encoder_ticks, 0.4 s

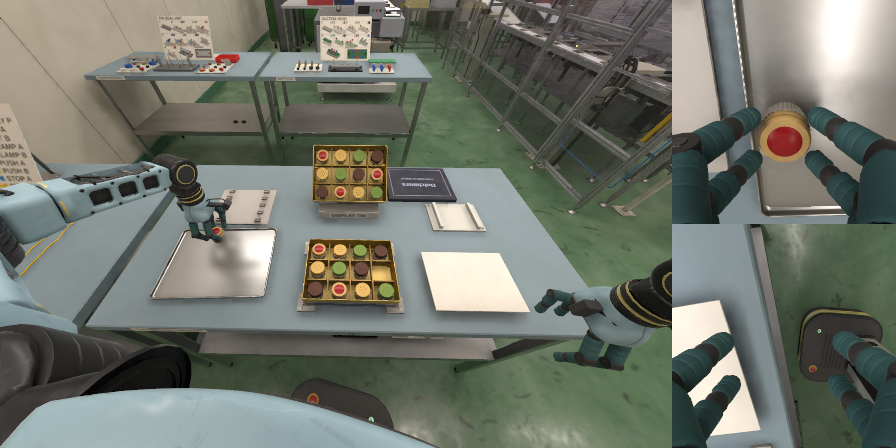R joints 103 94 -108 129 86 -87 -150, 347 -361 973, 0 0 -100, -100 -8 0, 70, tips 19 -43 131, 19 43 131, -19 43 131, -19 -43 131. L joints 93 78 -113 87 92 -70 22, 441 486 891, 0 0 -100, -97 -24 0, 33, tips 19 25 132, 19 -24 131, -19 -25 131, -19 25 132. Torso joints 732. Base. Head 15 50. Camera 127 20 1427, 62 16 -77, 26 -97 0
3216,3119,825,3511,3029,1063,340,70,19,-43,131,19,43,131,-19,43,131,-19,-43,131,3109,2938,763,3038,3092,1247,2298,33,19,25,132,19,-24,131,-19,-25,131,-19,25,132,732,0,0,2048,2217,2616

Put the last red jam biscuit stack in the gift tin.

3216,3119,825,3511,3029,1063,340,69,19,-43,130,19,43,131,-19,43,131,-19,-43,131,3107,2938,763,3039,3091,1252,2299,23,19,18,132,19,-18,131,-19,-19,131,-19,19,132,732,0,0,2048,2217,2616
